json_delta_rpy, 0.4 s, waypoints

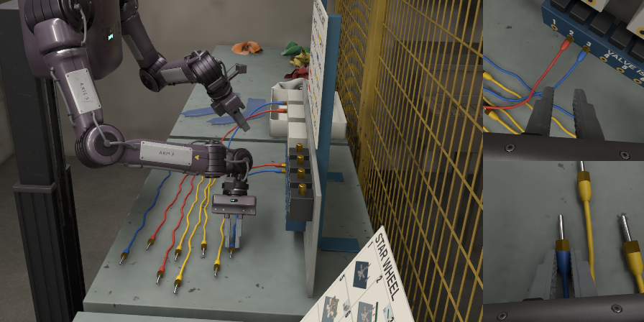R 471 -251 16, 0 -55 -84, -100 1 0, 14. L 477 73 212, 47 26 -84, 48 -88 0, 20. Base. Camera 545 -1401 771, -4 91 -42, 100 6 2

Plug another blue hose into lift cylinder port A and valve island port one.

{"right": {"position": {"x": 0.9, "y": -11.5, "z": 115.6}, "rotation": {"roll": -4.4, "pitch": -0.5, "yaw": 9.5}, "grip": 0.00}, "left": {"position": {"x": -11.5, "y": -39.9, "z": -67.1}, "rotation": {"roll": 0.2, "pitch": -0.2, "yaw": 9.3}}, "base": {"forward": 0.1, "left": 0.0, "turn_left": 0.0}}
